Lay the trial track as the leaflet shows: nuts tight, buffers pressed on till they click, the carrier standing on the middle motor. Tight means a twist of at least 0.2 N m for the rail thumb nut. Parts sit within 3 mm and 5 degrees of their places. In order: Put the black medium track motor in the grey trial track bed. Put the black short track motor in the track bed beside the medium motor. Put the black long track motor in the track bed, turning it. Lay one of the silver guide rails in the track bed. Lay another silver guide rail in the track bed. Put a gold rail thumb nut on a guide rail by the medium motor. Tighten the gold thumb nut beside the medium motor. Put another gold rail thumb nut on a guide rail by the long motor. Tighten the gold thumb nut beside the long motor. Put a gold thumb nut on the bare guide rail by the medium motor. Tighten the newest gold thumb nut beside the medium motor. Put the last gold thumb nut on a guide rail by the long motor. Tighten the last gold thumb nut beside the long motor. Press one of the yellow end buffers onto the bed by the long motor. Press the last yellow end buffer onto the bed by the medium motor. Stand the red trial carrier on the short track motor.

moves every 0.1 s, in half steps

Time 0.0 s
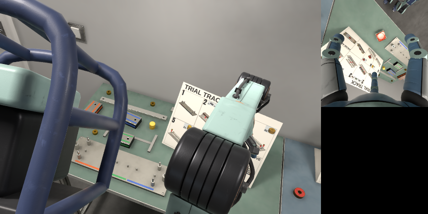C546 R561675375500600500402500518142t500418647i571541647m429541647e522588302

hold
B500501500
B501503499
B501507498
B502511497
B503514497
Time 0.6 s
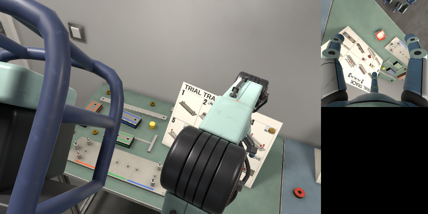C546 R560675376500600500402500518142t500418647i571541647m429541647e519588303

B503517496
B504520495
B505524494
B505526494
B505528493
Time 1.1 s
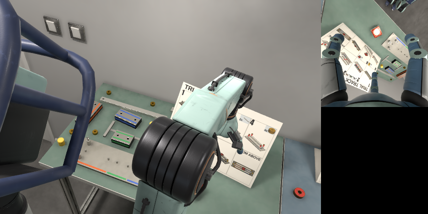C546 R550675380500600500402500520142t500418647i571541647m429541647e508588308

B506531492
B506533492
B507535492
B507536491
B507537491
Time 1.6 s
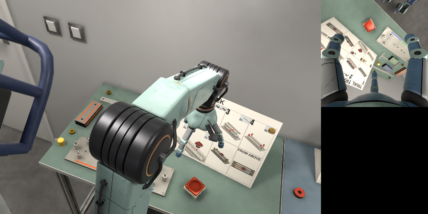C546 R536675386500600500403500523142t500418647i571541647m429541647e492588315

B507538491
B508539491
B508539490
B508538490
B507538491
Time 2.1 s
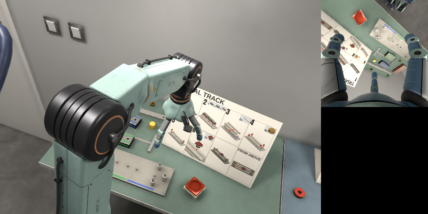C546 R519675393500600500404500527142t500418647i571541647m429541647e473588323

B507537491
B507536491
B507535491
B507534492
B506531493
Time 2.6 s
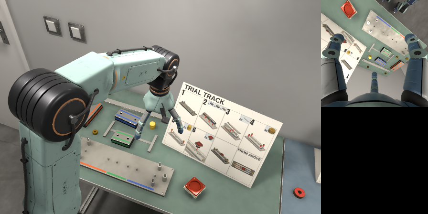C546 R504675400500600500405500530142t500418647i571541647m429541647e456588332

B505529493
B505527493
B505525494
B504521495
B503518495
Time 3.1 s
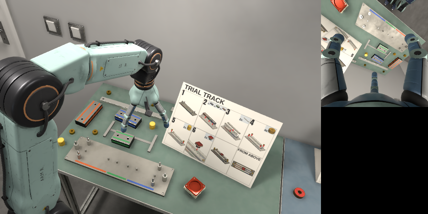C546 R494675406500600500405500532142t500418647i571541647m429541647e443588339

B503515496
B503512497
B502509498
B501505499
hold
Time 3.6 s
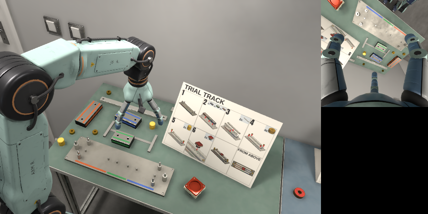C546 R489675408500600500406500533142t500418647i571541647m429541647e438588342

hold
hold
hold
hold
R499502503500504500500t500508500i493496500m507496500
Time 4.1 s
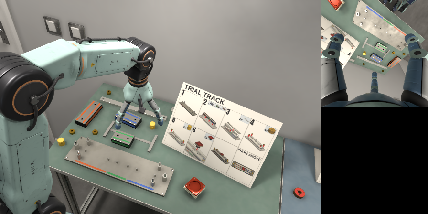C546 R490675408500600500406500533142t500418647i571541647m429541647e439588342

R500504504500506500500t500512500i490494500m510494500
R497506508500510500500t500511500i490495500m510495500
R496508512500514500500t500508499i491495499m509495499
R495508515500518500500t500506500i491495500m509495500
R493510520500522500500t500505500i491494500m509494500
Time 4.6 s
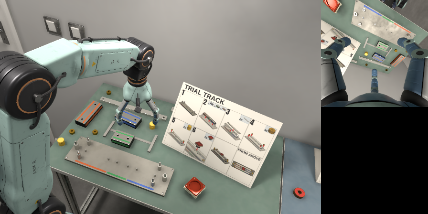C546 R489677410500600500410500544114t500434647i556532647m444532647e439588344

R492512523500524500500t500506500i490494500m510494500
R493516526500528500500t500507500i490494500m510494500
R492518529500532500500t500508500i496498500m504498500
R491520531500536500500t500508500i496498500m504498500
R490518530502536499500t500508500i498499500m502499500
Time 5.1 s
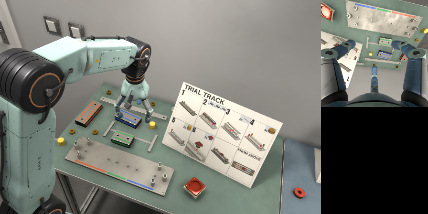C546 R486681418500600499426501567091t500444647i545526647m455526647e442590349

R490518530502534499500t500502500i491495499m509495499
R490518530500534500500t500501500i499500500m501500500
R490518530501536502500t500505499i494497499m506497499
R488516530501536502500t500502500i503502500m497502500
R490516530500536500500t500501500
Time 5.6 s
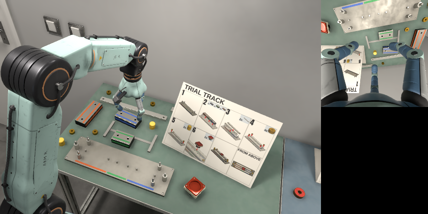C546 R483686426500600500452500588078t500451646i539523646m461523646e444592355

R490516530502536499500
R490518530502534499500i502501500
R490518530500534500500
R489520532500536500500m499500500
R488520530500536500500
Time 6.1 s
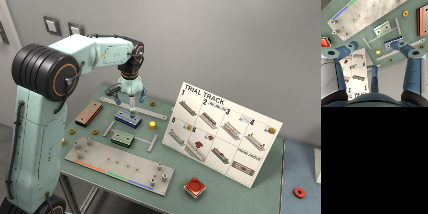C546 R481691434500600500484500599084t500450647i543525646m457525646e445595362

R490522530500536500500
R490518530502534499500
R490516530503536501500
R492516529501536502500
R492518529500534500500
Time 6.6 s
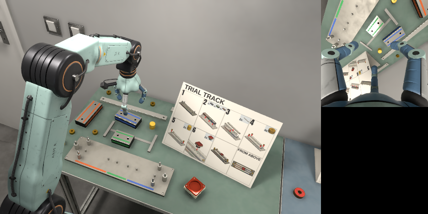C546 R478696442500600500518500598084t500450647i543525646m457525646e447599369

R490518530500534500500
R489518532502536499500
R489520532502536499500
R489520532500536500500
R488520530500536500500
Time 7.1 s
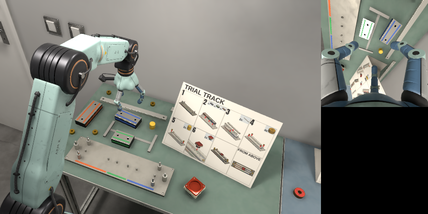C546 R475701451500600499550500587084t500450647i543525646m457525646e447604376

R490518530502534499500
R490518530502534499500
R490518530500536500500
R490520530500536500500
R490520530500534500500
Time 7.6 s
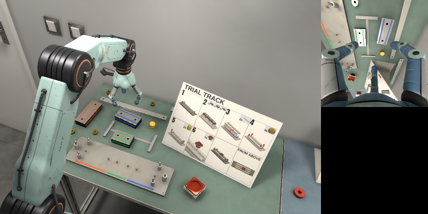C546 R472706459500600499576500565084t500450647i543525646m457525646e447609383

R489520528503534501500
R489522528503536501500
R489524528500536500500
R489526528500536500500
R490526525500534500500
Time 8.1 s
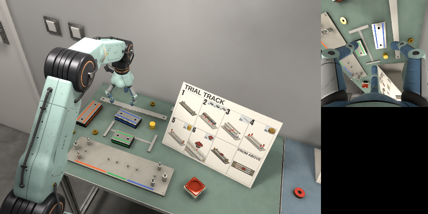C546 R469712467500600500593500536084t500450647i543525646m457525646e447615390

R490524523502536499500
R492528523502536499500
R493532522500536500500
R495534519500534500500
R495532515500534500500
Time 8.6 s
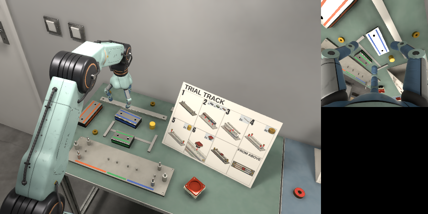C546 R467720473500600499600500504084t500450647i543525646m457525646e447622396

R497534508502536499500
R500538504502536499500
R501534502500532500500
R500532500500530500500
R500528500500526500500
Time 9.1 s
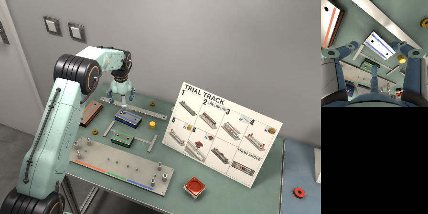C546 R467729474500600500596500472084t500450647i543525646m457525646e448627399

R500524500502524499500
R501518502502520499500
R500516500500516500500
R500512500500510500500
R500508500500508500500
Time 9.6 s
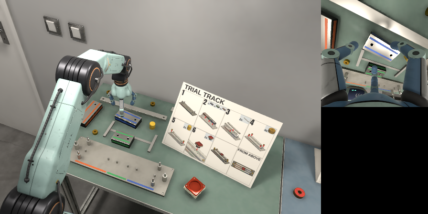C546 R467735474500600500590500456084t500450647i543525646m457525646e448629401

hold
hold
hold
R500508500
R502518499
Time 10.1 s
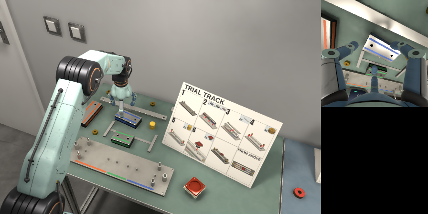C546 R467736474500600500589500454084t500450647i543525646m457525646e448630401

R502526499
R500528500
R500530500
R502530499
R501530497
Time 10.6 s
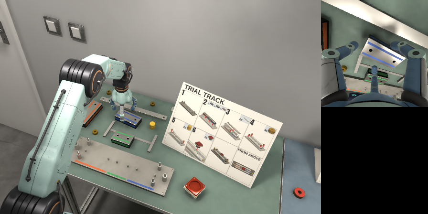C546 R467744474500600500589500454084t500450647i543525646m457525646e449633403

R501528497
R502524499
R502520499
R500512500
R500504500
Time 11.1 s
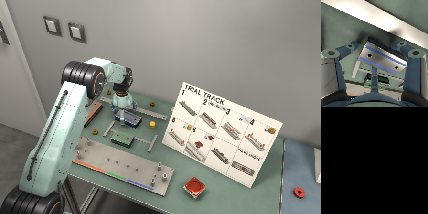C546 R468749474500600500589500454084t500450647i543525646m457525646e450636405

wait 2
Rt500505500i496497500m504498500
hold
Rt500505500i496497500m504498500
Rt500505500i496498500m504498500
Rt500505500i496498500m504497500
